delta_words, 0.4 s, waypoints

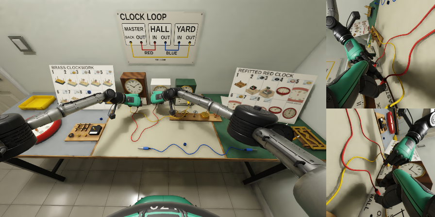R -40 499 553, -1 80 59, -100 0 -2, 12, tips 15 28 124, 15 67 125, 6 43 74, -10 40 66, -21 39 59. L -169 502 531, 1 80 60, -100 0 2, 2, tips 15 -34 124, 16 -58 125, 7 -45 64, -10 -43 57, -21 -41 52. Base. Head 0 42. Camera 1389, 0 71 71, 100 0 0

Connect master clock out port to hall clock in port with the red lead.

R right 54 up 13 near 31 tipaway 1 cw 1 close 1t500499501i500500500m500501499r500500500l500500500 L right 15 down 9 away 7 ccw 1 close 1t501492498i501506498m500500500r500500499l500500501 B500500500
